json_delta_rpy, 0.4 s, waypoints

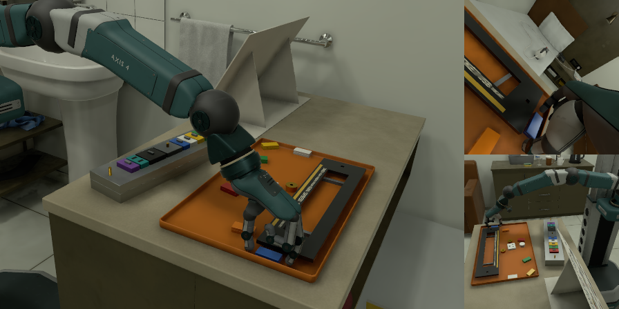R 35 -793 22, -7 0 -100, 5 -100 0, 36, tips 15 12 124, 15 82 125, 6 44 74. Base. Camera -537 -1017 475, 80 43 -43, 50 -87 6

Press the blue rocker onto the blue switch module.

{"arm": {"position": {"x": -0.5, "y": 0.2, "z": -4.7}, "rotation": {"roll": 0.0, "pitch": -0.1, "yaw": 0.0}, "grip": 0.38, "thumb": {"thumb_x": 0.0, "thumb_y": -0.8, "thumb_z": -0.3}, "index": {"index_x": -0.6, "index_y": -0.4, "index_z": -0.3}}}
